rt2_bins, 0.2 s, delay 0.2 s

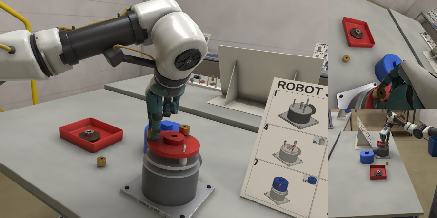R 497 -587 152, -1 0 -100, 70 71 0, 10, tips 15 28 124, 15 64 125, 6 43 69, -10 41 61, -21 40 56. Base. Camera 80 -902 387, 77 54 -33, 60 -80 8

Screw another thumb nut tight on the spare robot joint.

0 128 128 127 127 127 98 255 128 128 128 129 127 128 128 128 127 128 129 127 128 129 127 128 128 128
